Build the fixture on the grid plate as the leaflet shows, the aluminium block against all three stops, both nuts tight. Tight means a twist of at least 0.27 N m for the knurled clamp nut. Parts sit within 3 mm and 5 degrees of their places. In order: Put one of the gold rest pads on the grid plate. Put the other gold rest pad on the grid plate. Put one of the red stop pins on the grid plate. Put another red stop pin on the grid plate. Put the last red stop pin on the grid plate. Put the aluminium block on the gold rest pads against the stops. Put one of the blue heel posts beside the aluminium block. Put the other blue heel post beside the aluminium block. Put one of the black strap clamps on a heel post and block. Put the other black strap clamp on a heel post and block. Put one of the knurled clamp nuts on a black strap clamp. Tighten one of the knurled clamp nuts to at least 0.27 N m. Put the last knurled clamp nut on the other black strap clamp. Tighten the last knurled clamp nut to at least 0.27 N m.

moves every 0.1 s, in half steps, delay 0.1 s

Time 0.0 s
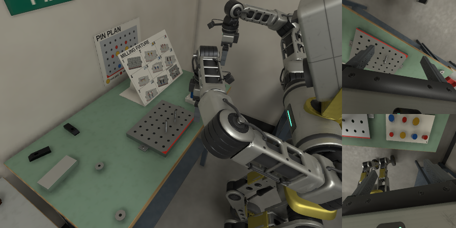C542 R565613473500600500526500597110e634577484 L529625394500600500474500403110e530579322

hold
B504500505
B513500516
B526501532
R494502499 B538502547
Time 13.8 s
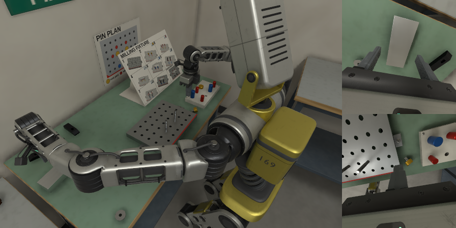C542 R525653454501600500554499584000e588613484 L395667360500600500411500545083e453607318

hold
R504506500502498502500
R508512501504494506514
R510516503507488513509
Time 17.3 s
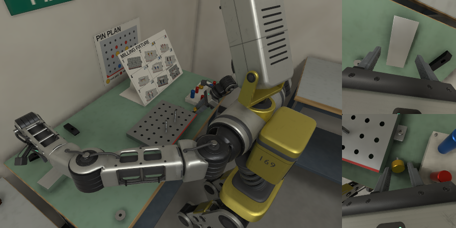C542 R538679456442581503505500600038e637619476 L395667360500600500411500545083e453607318

hold
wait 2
R496486502500502498500
R488470505499506494500
R478452504499514484500
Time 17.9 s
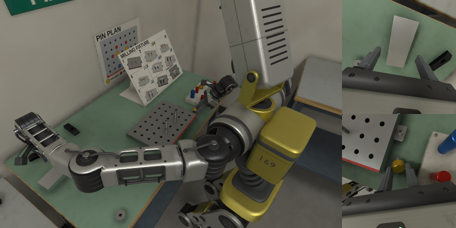C542 R538678456442582503506500600029e637619476 L395667360500600500411500545083e453607318

R470442501496522474500
R459442491495528466500
R450446482493530464500e348494533
R444448475491532465500
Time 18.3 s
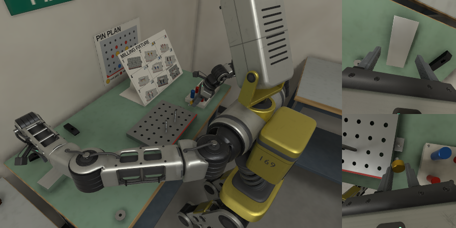C542 R530666455462592509523501597029e611620484 L395667360500600500411500545083e453607318

R443450469489532465500
R442456461487530467500
R440464453485530469500
R437474443481530469500e382462464
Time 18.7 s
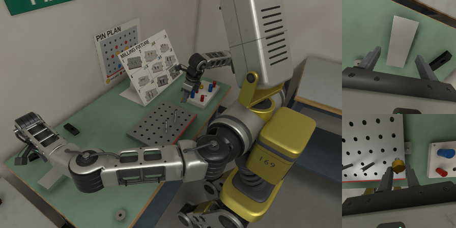C542 R518656448489599506546500589029e580615482 L394667360500600500411500545083e453607318

R434482435479530470500e396450459
R432490432480532472500e401464450
R432496430478532474500e409488442 Le500508498
R436502433476530478500
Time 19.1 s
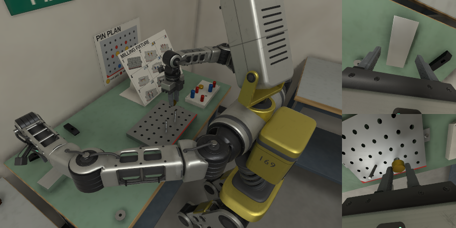C542 R503652433512599490566500575029e557608471 L394667360500600500411500545083e453608318

R445508438478528480500
R460516455481522484500
R473526470485516489500
R484534481490512495500
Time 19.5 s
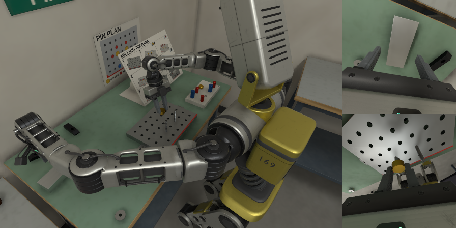C542 R493655422523593471579499562029e547612461 L394667360500600500411500545083e453608318

R491538487494508497500
R495540492496504498500
R498542496
R500538500498500500500
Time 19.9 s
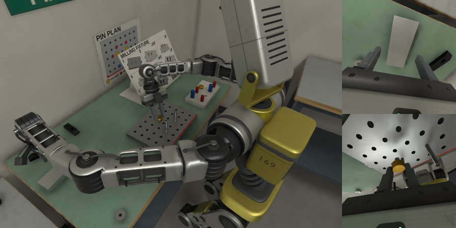C542 R491662419524591466582500558029e546616460 L394667360500600500411500545083e453608318

R502532500
R500518500
hold
hold
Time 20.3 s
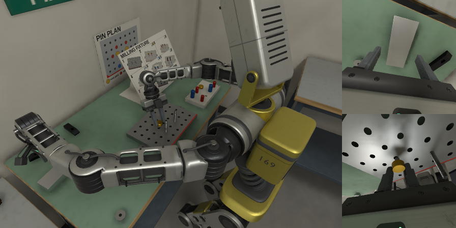C542 R491669419524591465582500558029e546620460 L394667360500600500411500545083e453608318

hold
R498502498
R497504494
R497508494
R498510498
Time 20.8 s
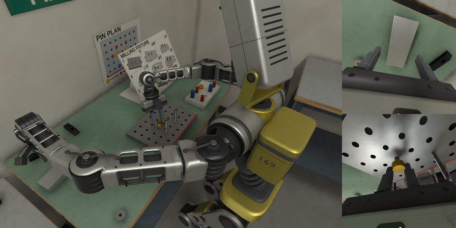C542 R490669418524591465582500558029e546620459 L394667360500600500411500545083e453608318

R500510500
R500512500
R500512500
R500512500
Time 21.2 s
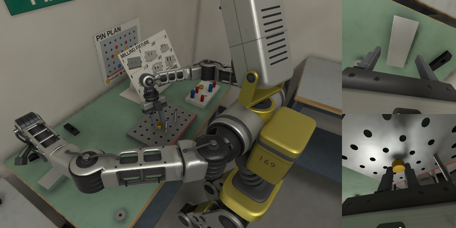C542 R490672418524591465582500558029e546621459 L394667360500600500411500545083e453608318

R500510500
R500510500
R500510500
R500508500
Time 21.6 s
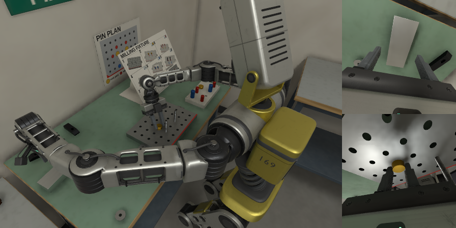C542 R490674418524591465582500558029e546622459 L395667360500600500411500545083e453608318

hold
R500506500
hold
R500500500
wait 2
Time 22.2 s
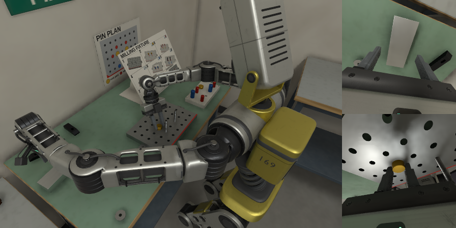C542 R490674418524591465582500558029e546622458 L395667360500600500411500545083e453608318

hold
R500500500500500500515
R500500500500500500513
hold
hold
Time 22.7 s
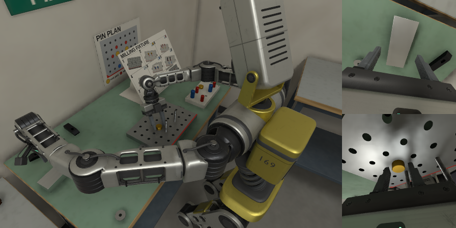C542 R490674418524591465582500558042e546622458 L394667360500600500411500545083e453608318

R500498500
R500488500
R500472500
R502448504
R507428511
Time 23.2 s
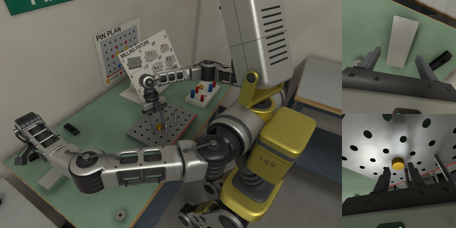C542 R490671418524591465582500558042e546621459 L394667360500600500411500545083e453608318

R520430528502502500500
R536446547504502502500
R548468568506502505500
R555490584511504507504
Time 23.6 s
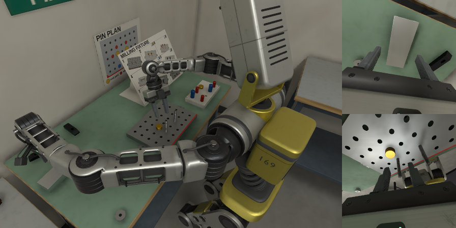C542 R495657424523591467582500557042e551614465 L394667360500600500411500545083e453608318

R558504589511504507500
R560508589511504507500
R560508587512504505500
R558508587512504505500
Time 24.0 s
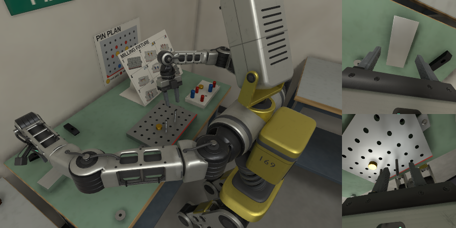C542 R508657443516595473584501554046e568613477 L394667360500600500411500545083e453608318

R558510587513504507500
R560510589513504507500
R560508589513504507503
R560508587511504507500
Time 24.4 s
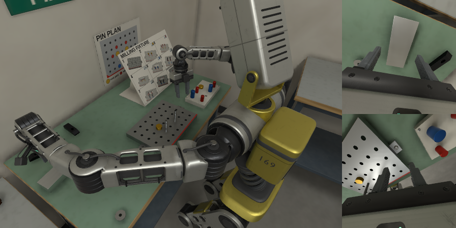C542 R522659465510598483586500551046e590613485 L395667360500600500411500545083e453608318

R560508587510504505500
R562506587512504505496e577490503
R562506587515504507500
R560508587513504507500
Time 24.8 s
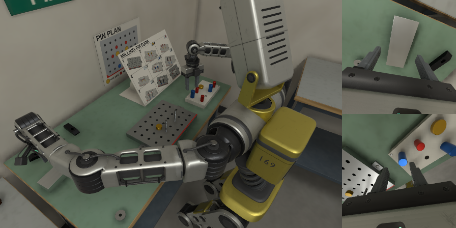C542 R534660482505599491587500549047e603612486 L394667360500600500411500545083e453608318

R555508584510504505500
R551508576510504503500
R537510553
R523512530
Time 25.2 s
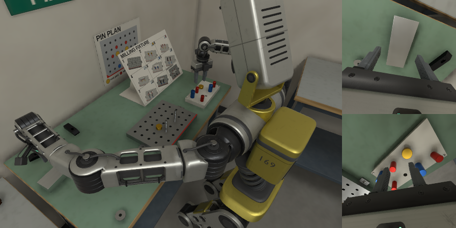C542 R547662500501600499589500546045e616612484 L395667360500600500411500545083e453608318

R509508513
hold
R500502500
hold
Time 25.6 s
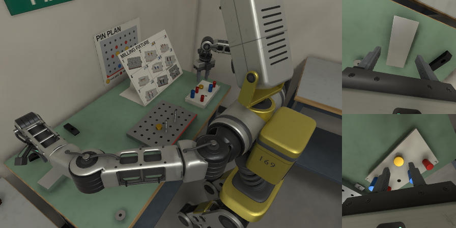C542 R550664504500600500589500546045e619612484 L395667360500600500411500545083e453608318

R500500500
R500500500500500502500
R500506500
R500518500
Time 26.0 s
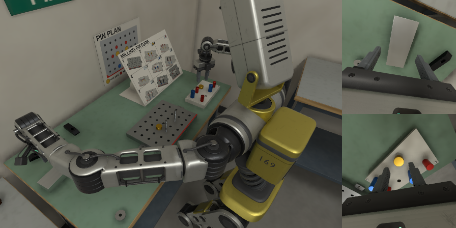C542 R550664504500600500589500546045e619612484 L394667360500600500411500545083e453608318

R500532500
R500542500
R500544500
R502538500
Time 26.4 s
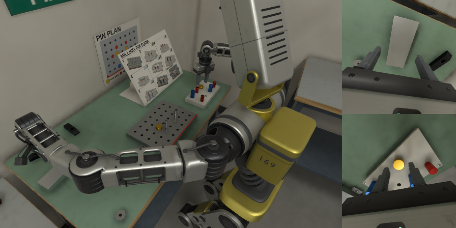C542 R550670504500600500589500546045e619614484 L394667360500600500411500545083e453608318

R502526500
R500512500
hold
R500500500
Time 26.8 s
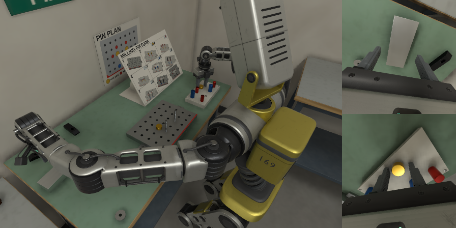C542 R550676504500600500589500546045e619616484 L395667360500600500411500545083e453608318

R500500500500500500460
R500500500500500500460
R500500500500500500460
R500500500500500500490
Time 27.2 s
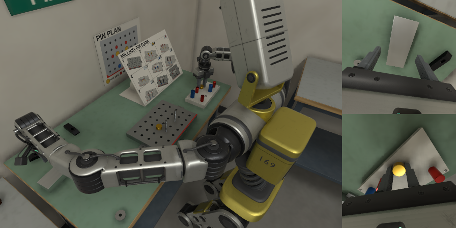C542 R550676504500600500589500546029e619616484 L395667360500600500411500545083e453608318

R500500500500500500490
R500500500500500500490
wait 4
R500482500
R500462498
R498434496
R493416493
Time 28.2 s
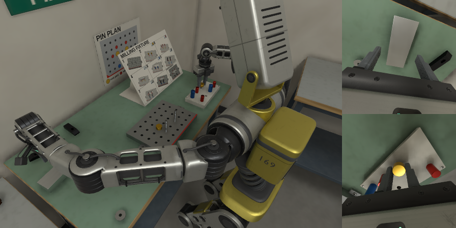C542 R550670504500600500589500546029e619615484 L395667360500600500411500545083e453608318

R482420475500498500500
R468440457500494500500e474478506
R452468436500488498500e462486507
R441492419500480498500e451494508
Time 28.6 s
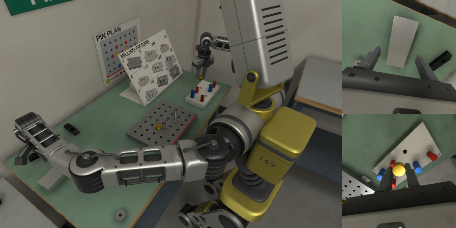C542 R543655495500600500587500550029e614609485 L395667360500600500411500545083e453608318

R436510413500478500500
R436514411500478500500
R436516409498478500500
R436516409498478500500
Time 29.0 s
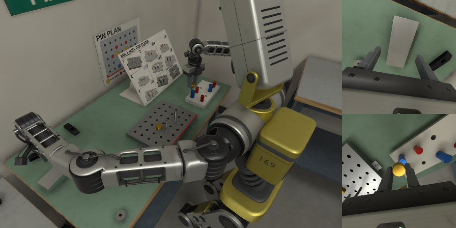C542 R529658475500600500577500564029e599611486 L395667360500600500411500545083e453608318

R436514411500478500500
R436514411500480502500
R436514411500480502500
R438514411498478500500
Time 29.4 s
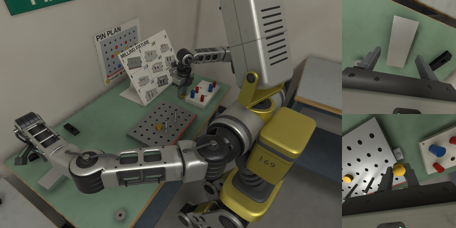C542 R516660458500600500567500574029e586612484 L394667360500600500411500545083e453608318

R438514413498478500500
R443514419500482500500
R457518437500488502500
R470524458500494502500
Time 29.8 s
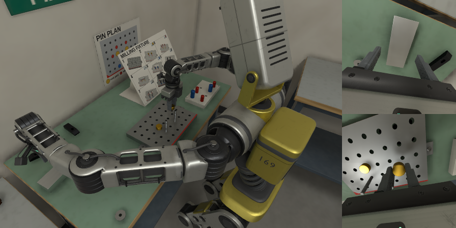C542 R503664438500600500555500584029e564615475 L394667360500600500411500545083e453608318

R484530481
R496530494
R500518500
hold
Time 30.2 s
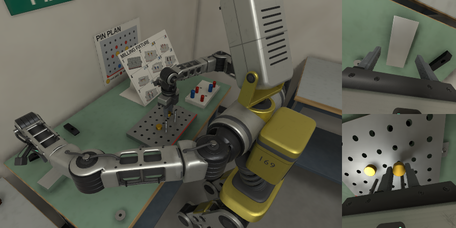C542 R501670436500600500554500584029e562617473 L394667360500600500411500545083e453608318

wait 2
R500502500
R498504502
R498508502
R500510500
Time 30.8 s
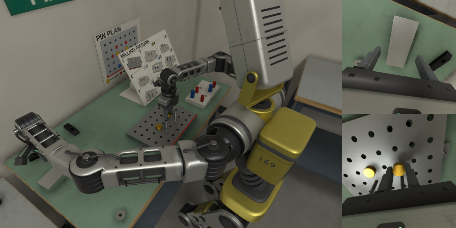C542 R500671436500600500554500584029e562618473 L394667360500600500411500545083e453608318

R502510500
R500510500
R500510500
R500510500
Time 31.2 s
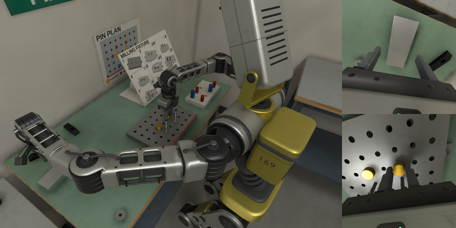C542 R500673436500600500554500584029e562619473 L394667360500600500411500545083e453608318

R500510500
R500512500
R500510500
hold
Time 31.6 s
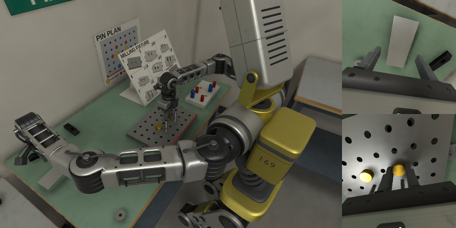C542 R500676436500600500554500584029e562620473 L395667360500600500411500545083e453608318

hold
R500504500500500500514
R500504500500500500513
hold
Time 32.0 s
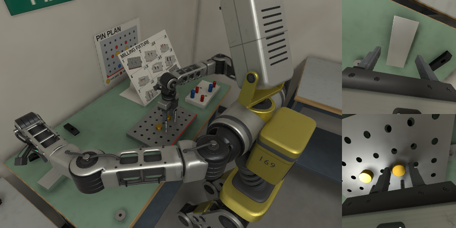C542 R500676436500600500554500584042e562620473 L394667360500600500411500545083e453608318

hold
R500494500
R500482500
R502464504
R511444509
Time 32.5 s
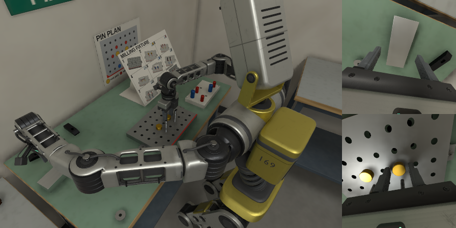C542 R500674436500600500554500584042e562618473 L394667360500600500411500545083e453608318

R524434518
R543444532
R560462547500500500503
R573484556
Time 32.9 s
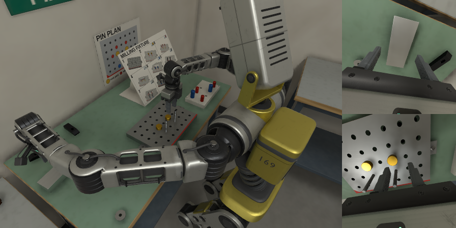C542 R506662440500600500554500584042e568613477 L394667360500600500411500545083e453608318

R580500561500500498494
R584506563
R584504565
R582504565e605490513
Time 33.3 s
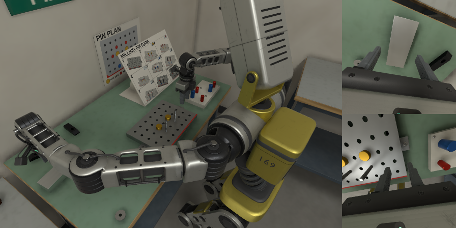C542 R523661453500600500554500584039e588613484 L394667360500600500411500545083e453608318

R580504565
R575504560
R565508551500500500503
R545512536
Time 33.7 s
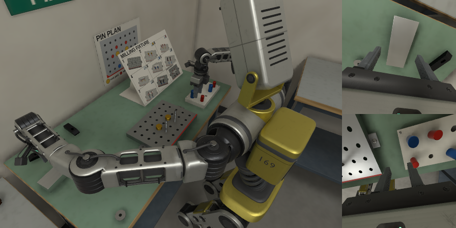C542 R542662468500600500554500584040e614612485 L395667360500600500411500545083e453609318

R526512520500500498496
R511508509
hold
hold
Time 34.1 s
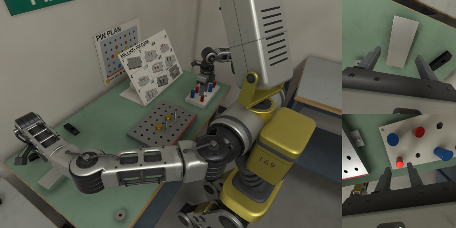C542 R547664472500600500554500584038e618612484 L394667360500600500411500545083e453609318

hold
hold
R500516500
R500534500
R500540502
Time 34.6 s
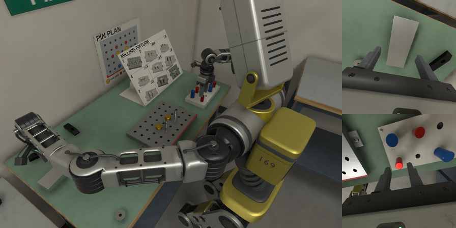C542 R547666472500600500554500584038e618613484 L395667360500600500411500545083e453609318

R500534502
R500520500
hold
hold
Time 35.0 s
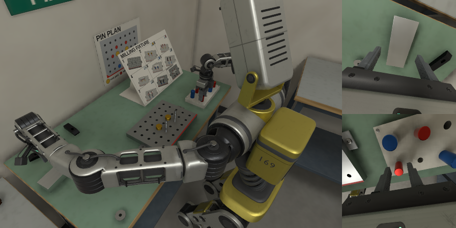C542 R547672473500600500554500584038e618615484 L395667360500600500411500545083e453609318

R500500500500500502462
hold
R502500500500500500500
hold
R500500500
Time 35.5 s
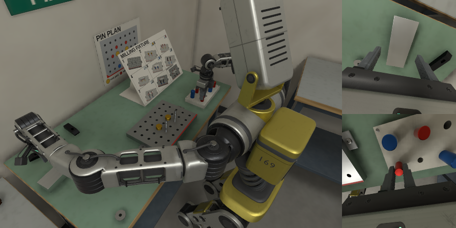C542 R548672473500600500554500584018e619615484 L394667360500600500411500545083e453609318

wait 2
R500486500
R498470498
R487462487
R474464474
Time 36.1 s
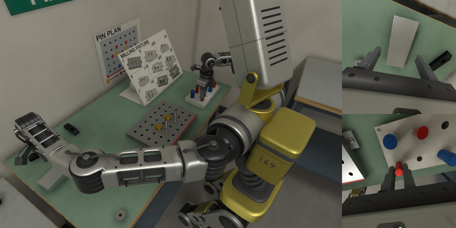C542 R547669472500600500554500584018e619614484 L395667360500600500411500545083e453609318

R456466456
R439464441
R430464432e402482504
R428462430e402480498
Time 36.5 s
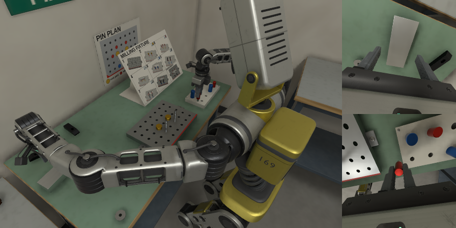C542 R538661463500600500554500584018e606613486 L395667360500600500411500545083e453609318

R428462430
R430462430
R430462430
R430462430
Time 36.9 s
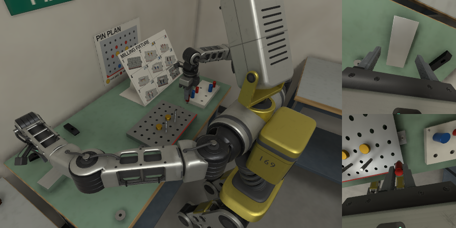C542 R522653448500600500554500584018e584609484 L395667360500600500411500545083e453608318

R430462430
R432462430
R432462430e421456447
R432464432e429448442
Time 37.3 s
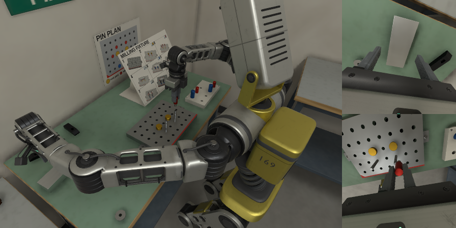C542 R507645433500600500554500584018e563604475 L394667360500600500411500545083e453608318

R430466432e432458436
R432474434
R445492444
R460512459
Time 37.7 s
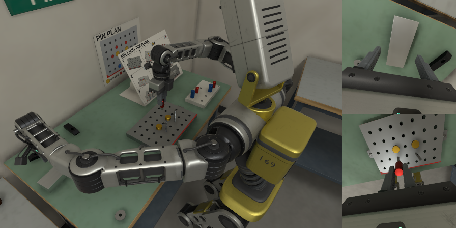C542 R490637416501600500554500584018e545594458 L394667360500600500411500545083e453608318

R474526474
R483536485
R489540493
R496542496
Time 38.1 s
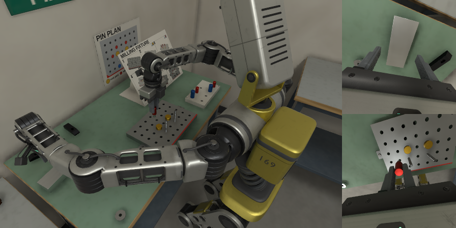C542 R485643411500600500554500584018e542597454 L395667360500600500411500545083e453608318

R500542498
R500542500
R500542500
R500544500
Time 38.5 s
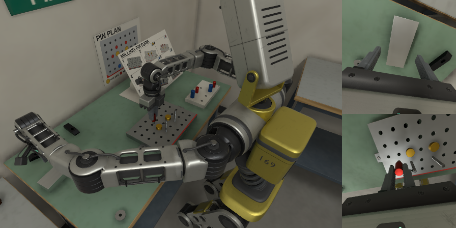C542 R484652410500600500554500584018e542602454 L394667360500600500411500545083e453608318

R500542500
R500542500
R500538500
R500530500
